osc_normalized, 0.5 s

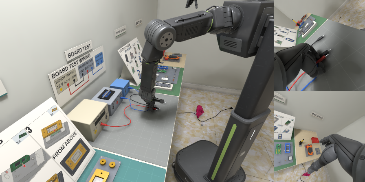R 560 -97 518, 0 0 -100, 100 0 0, 81, tips 13 -10 103, 18 89 104, 3 89 105, -11 90 102, -24 88 86. L 202 451 4, 0 0 -100, -71 71 0, 8, tips 15 -25 91, 15 -54 92, 5 -36 62, -9 -34 56, -18 -33 50. Base. Camera -430 884 596, 76 -39 -52, -47 -89 -1

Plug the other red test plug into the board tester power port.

[0.000, 0.000, 0.000, 0.000, 0.000, 0.000, -1.00, 0.000, 0.000, 0.000, 0.000, 0.000, 0.000, 0.000, 0.000, 0.000, 0.000, 0.000, 0.000, 0.000, 0.000, 0.000, -0.022, 0.021, -0.006, 0.000, 0.000, 0.000, 0.81, 0.000, 0.000, 0.000, 0.000, 0.000, 0.000, 0.000, 0.000, 0.000, 0.000, 0.000, 0.000, 0.000, 0.000, 0.000, 0.000, 0.000, 0.000]
